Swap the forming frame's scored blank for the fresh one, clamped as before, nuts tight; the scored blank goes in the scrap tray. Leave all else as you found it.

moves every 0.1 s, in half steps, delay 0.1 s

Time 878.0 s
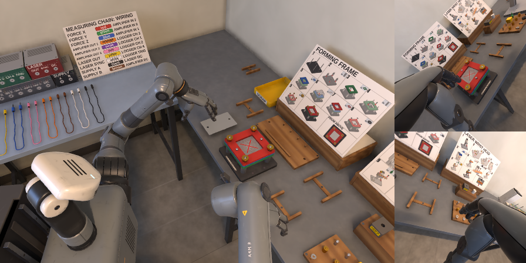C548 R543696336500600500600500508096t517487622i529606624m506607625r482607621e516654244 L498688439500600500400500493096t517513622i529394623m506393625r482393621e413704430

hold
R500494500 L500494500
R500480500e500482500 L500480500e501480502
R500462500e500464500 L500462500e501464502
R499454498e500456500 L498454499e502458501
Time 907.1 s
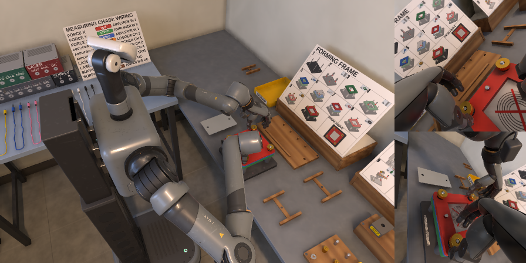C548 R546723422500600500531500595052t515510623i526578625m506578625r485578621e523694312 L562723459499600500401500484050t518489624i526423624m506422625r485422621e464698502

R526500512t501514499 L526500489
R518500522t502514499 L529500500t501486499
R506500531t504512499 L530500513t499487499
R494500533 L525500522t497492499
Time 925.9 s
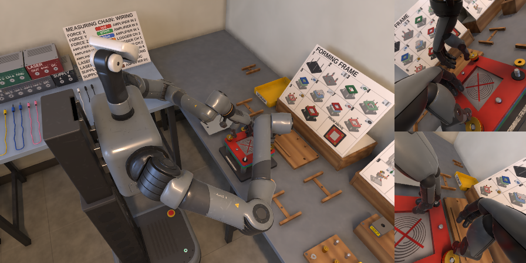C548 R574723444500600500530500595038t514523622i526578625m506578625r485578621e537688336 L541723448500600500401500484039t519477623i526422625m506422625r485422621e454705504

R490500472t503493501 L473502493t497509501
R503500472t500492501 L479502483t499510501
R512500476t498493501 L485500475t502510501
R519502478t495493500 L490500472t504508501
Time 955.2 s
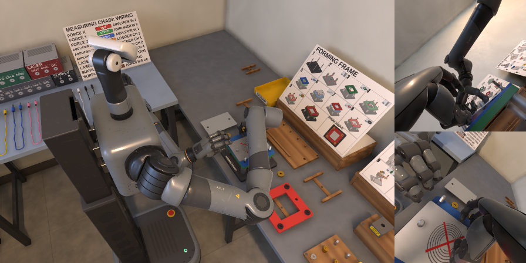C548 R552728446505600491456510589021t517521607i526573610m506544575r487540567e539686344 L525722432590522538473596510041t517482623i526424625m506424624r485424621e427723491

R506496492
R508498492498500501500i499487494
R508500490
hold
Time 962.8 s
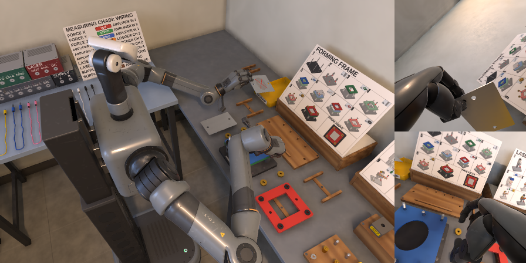C548 R562710416490596525597504526018t517523607i526570609m506544575r487540567e524682307 L561704519589518543474595514000t517461621i524451623m506448623r487452621e429689520

R451512588t500507498i499493497m500500497r500500497 L565520574503496505500
R451512586t500501500i500500501m500500501r500499500 L560518571503496505500t508471485i498524486m500515490
R455510578t500503499i500497499m500500499r500500499e525520578 L554516564503496505500
R465508561t500498501i500501501m500500502r500500502e519510561 L542510549503496503500
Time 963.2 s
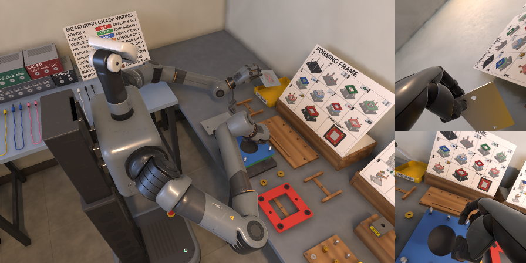C548 R552713434490596524597504526013t517526607i526567608m506544574r487540566e532690325 L575708536587520546470594516000t517461621i524451624m506448623r487452621e442689518

R476504542t500501500i500498500m500500501r500500501 L531508531503498503500
R486502518t500499501i500501501r500500501 L516504512
Ri500501501
R499500498 L499500498
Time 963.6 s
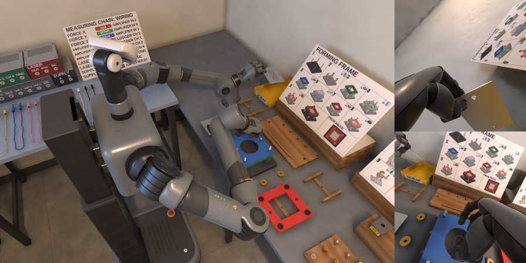C548 R548714442490596524597504526012t517526607i526566609m506544575r487540567e534692335 L580710542586521547468593517000t517461621i524451624m506448623r487452621e451689516

hold
R499500502 L502502501
R492500515 L512516507499500502500
R483498529 L526532512497498505500
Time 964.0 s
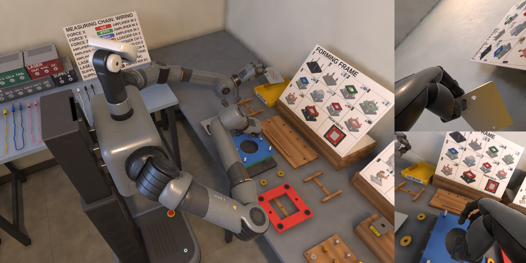C548 R547714442490596525596504526013t517526607i526567609m506544575r487540567e534692335 L581710542586521547468593517000t517461621i524451624m506448623r487452621e451689515

R474500548 L538546519498498507500
R469500560 L541552522498498507500
R467500556 L531542516496498507500
R471498547 L520534505496498507500t507471486i498525485e542498472
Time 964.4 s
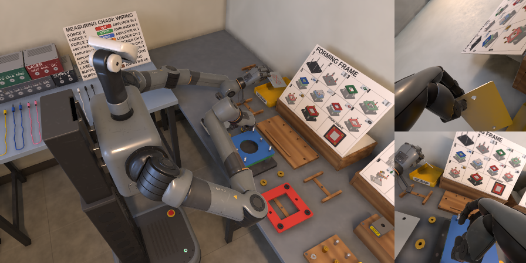C548 R541714453490596524596504526013t517526608i526567609m506544575r487540567e536694346 L589721546584526547463592515000t517461621i524451624m506448623r487452621e463691509

R473498545 L513524501497498505500e537486478
R470500551 L512518507495494512500e523482492
R465502563e496494563 L511520510489490522500
R467518561e492498556 L505528505487490528500
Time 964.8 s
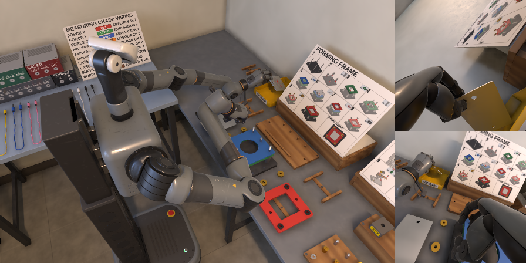C548 R535714464489596524596504526013t517526608i526567609m506544575r487540567e536694358 L592726547580535548456589510000t517461621i524451624m506449623r487452621e471689504

R470540550e486508541 L501530504487490530500
R483552527e486518518 L502530499487490530500
R494552508e489518499 L504530499487488528500
R500544500e494516491 L503530497487490528500t507468484
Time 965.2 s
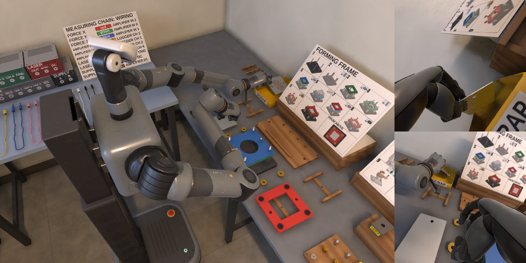C548 R530723473490597524596504526013t517526608i526567609m506544575r487540567e533695368 L592734548567556549437577497000t518463622i524451623m506451622r487452621e468687507

R500530500 L504526499488492526500
R500518500 L501520502492494517500t507466482i498523486m500511493
hold
hold
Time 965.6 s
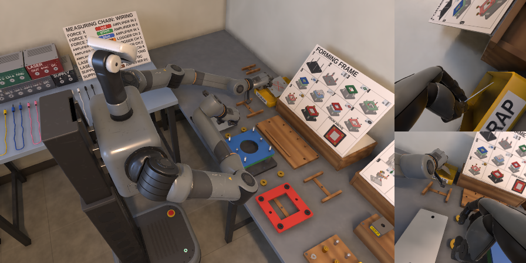C548 R530728473490596524596504526013t517526608i526567609m506544575r487540567e532698367 L592737547556567549427568490000t519466623i524452623m506450621r487452621e468688506

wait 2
Lt505465483m500511495
hold
R501500504
hold
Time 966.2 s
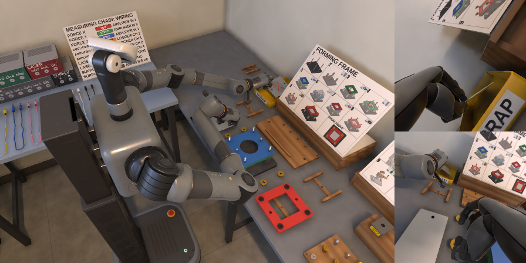C548 R530728473490596525596504526013t517526608i526567609m506544575r487540567e532698367 L592737547556566549428568490000t519466623i524452623m506450621r487452621e468688506

hold
hold
R501502502 L501512504t503478491i499515492m500506497
Lt500496499i500503499m500501500
L497510503t500501500i500499500m500499500r500499500
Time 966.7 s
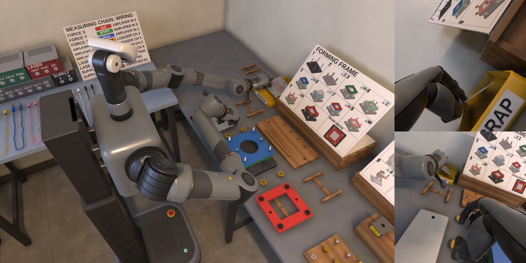C548 R530728474490596525596504526013t517526608i526567609m506544575r487540567e532698367 L592738547556567549428568490000t518467623i524451623m506450621r487452621e468688506

L492502502t500499500
L484488494t500498499i500499500m500499500r500498500
L474474486r500499500
R499498498 L459464480501502496500t500503500i501495500m500494501r499494500
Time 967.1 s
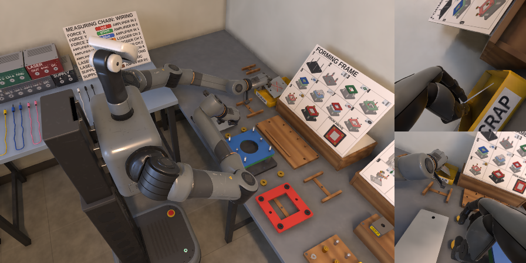C548 R530728474490596524596504526013t517526608i526567609m506544575r487540567e532698367 L590737546555568548426567489003t518469623i524449624m506449621r487451621e465689508

L450452474506504490500t500503500i501492500r499494500
L436438470508506483500t499508500i501485500m500489502r499487500e419472545
L433434468509508481500t499511500i502483501m500485502r499485500e422466540
R498500501 L457456478507506486500t499511500i501485501m500484502r498483500
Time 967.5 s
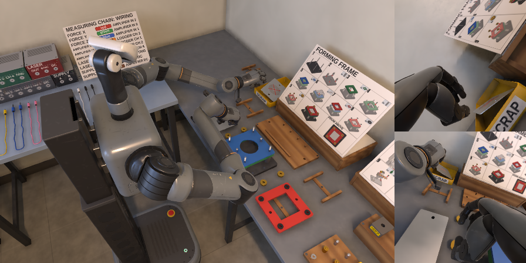C548 R530728474490596524596504526013t517526608i526567609m506544575r487540567e532698367 L577725541562561549432573494019t518474623i525438624m506439623r486440621e450685517

Lt499506500r499487500
Lt500502500i500496500m500495501
L502502499i500498500
hold
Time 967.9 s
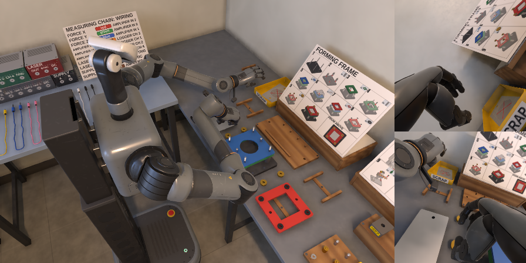C548 R530728474490596524596504526013t517526608i526567609m506544575r487540567e532698367 L574722539565558549435576496040t517482623i526426625m506426624r485425621e443683520

hold
Lt500503501i501495501m500504498r500501499
Lt499512502i501485502m500517488r501514494
Lt500523501i502478501m500529469r502530477
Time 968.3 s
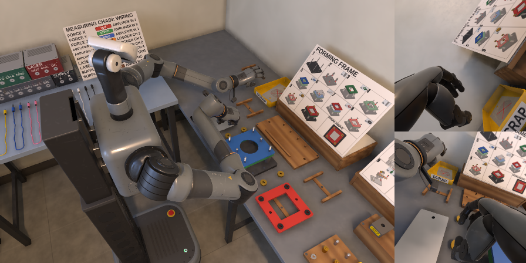C548 R530728474490596524596504526013t517526608i526567609m506544575r487540567e532698367 L574722539565558549435576496043t517484624i526422625m506428623r485426620e443682520

Lt500525498i502477498m500523460r502531459
L500498500t501518497i502485497m500511467r501518457
Lm500503486r500505472
Lm500501494r500500489
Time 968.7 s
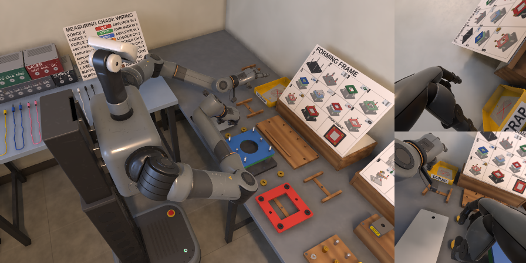C548 R530728474490596524596504526013t517526608i526567609m506544575r487540567e532698367 L574722539565558549435576496068t517511623i529396624m506456579r487460574e443682520

Lm500500496r500500496
L495500497498498501500t500498501i500503501
R500504500 L478502487491496506500t500496501i500505501r500500498
R500508500 L456504476480496511500t500484504i499516504m500500497r500500497
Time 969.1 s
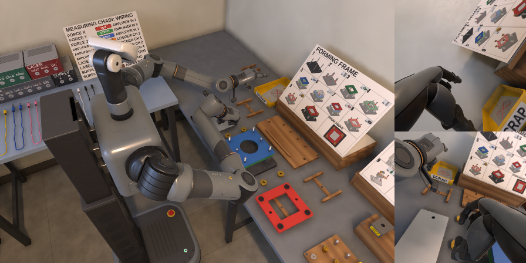C548 R530728474490596524596504526013t517526608i526567609m506544575r487540567e532698367 L573722538564559549435576495068t517511622i529397625m506456575r487460567e443682520

R499510498 L435502466471494516500t500498501i500502500m500500501r500500499e447464518
R499514498 L420504457466490519500t500496500i500501499m500500501r500500501e443450519
R499518498 L413508453463490522500t500494499i500502498e440444516
R500520500 L412510451463490522500t500491497i500503498e443442511
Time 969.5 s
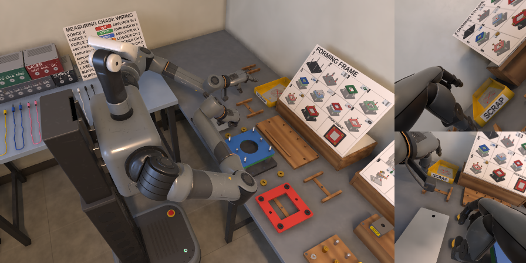C548 R530731474490596524596504526013t517526608i526567609m506544575r487540567e531698367 L558723530553576536426563475055t517503624i528408627m506456575r487460566e433675524

R500520500 L413508453463490522500t500491493e448442506
R500522500 L413508455461490523500t500490486i500505492e449442501
R499520498 L413510455461490523500t500489486i500510485e448440497
R498518499 L413512453461490523500t500490490i500510485e452440492
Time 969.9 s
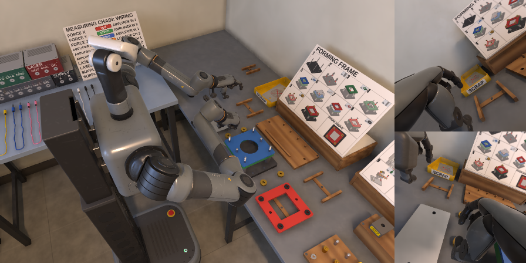C548 R530736474490596524596504526013t517526608i526567609m506544575r487540567e531699366 L538726519537592515420540455036t518488614i527415621m506456575r487460567e420663525

R500516500 L416520456461490523500t499490496i499509491e456448489
R501512502 L421528461461490523500t499494499i499511497e462452489
R500512500 L433544466466492519500t500496500i500505500
R500510500 L446554475471494516500i499505500
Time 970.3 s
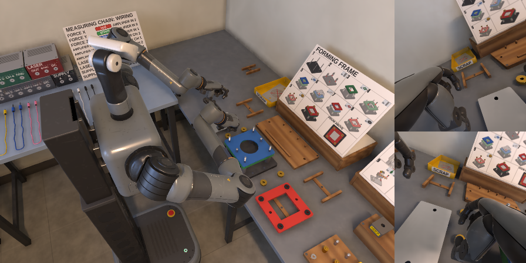C548 R530739474490596524596504526013t517526608i526567609m506544575r487540567e530701366 L520731509521597490419512442019t517478607i526429609m506456575r487460567e410652523

R500510500 L462548483478494512500i500503500
R500506500 L479534491488496507500t500499500
L490520494493498506500t500499500
L498506499t500497499i499505498m500500498r500500498
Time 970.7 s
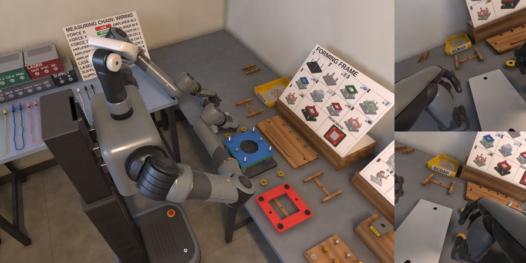C548 R530741474490596524596504526013t517526608i526567609m506544575r487540567e529701366 L512741505514596477421497438015t517476608i526433609m506456575r487460567e408651523

Lt500499500i500501500m500501500r500501500
Li500499500m500500501r500500501
Lm500500501r500500501
hold
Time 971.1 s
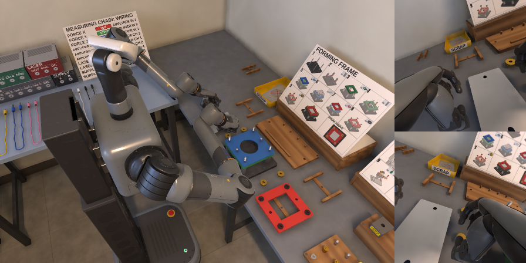C548 R530741474490596524596504526013t517526608i526567609m506544575r487540567e529701366 L512741505513596477421496438013t517475608i526434608m506456575r487460567e409651523

R499500498
hold
R499500498
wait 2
R498518501 L501516498501502498500
R497534503502502499500 L501534496501504498500
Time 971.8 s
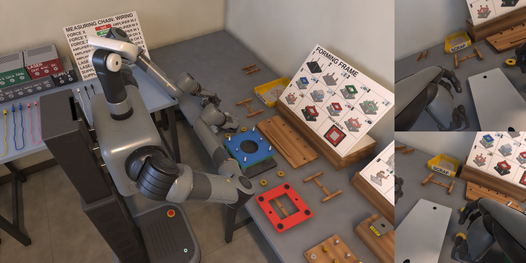C548 R530741474490596524596504526013t517526608i526567609m506544575r487540567e530701365 L512741505513596477421496438014t517475608i526433608m506456575r487460567e409651523

R497542505 L503544495501504498500
R497540505 L503542495
R497536503 L502534493499502498500
R495526503e498504507 L502524493
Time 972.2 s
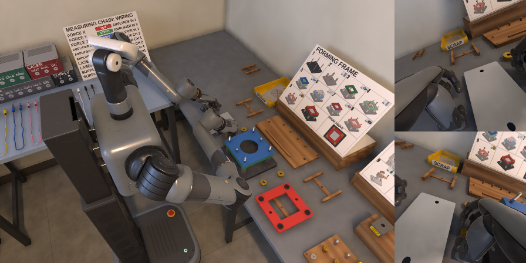C548 R529749474490596525597503525013t517526608i526567609m506544575r487540567e527704366 L513749504514596477420498440014t517475608i526433608m506456575r487460567e411658524

R496512507 L504514491
R495502512 L505504488
R493502512 L507500488
R494502510500498500500 L506500490502502499500
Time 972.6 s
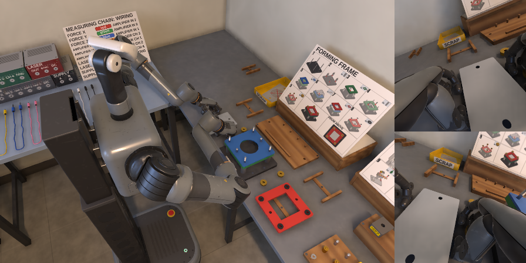C548 R528752476490596525597503525013t517526608i526567609m506544575r487540567e527705367 L513753502515596477419498441014t517475608i526433608m506456575r487460567e412662524

R496502507 L504500493502504499500
R496502507502498499500 L504500493t501500500
Li500500501
hold
